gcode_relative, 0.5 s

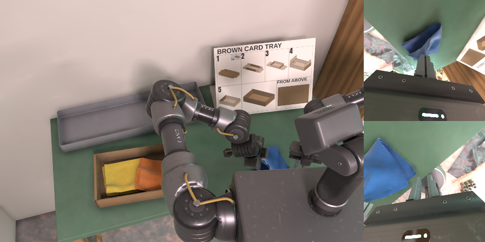R 395 -154 62, 0 0 -100, -30 -95 0, 16. L 425 -10 96, 29 -44 -85, 87 -24 43, 2. Base. Camera -242 295 1203, 61 -2 -79, -6 -100 -2

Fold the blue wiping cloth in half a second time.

T1 G91 G1 X1.7 Y5.9 Z-3.0 A0.1 B-0.5 C-10.7 S15.9
T2 G91 G1 X0.0 Y0.0 Z0.0 A0.0 B0.0 C0.0 S0.2
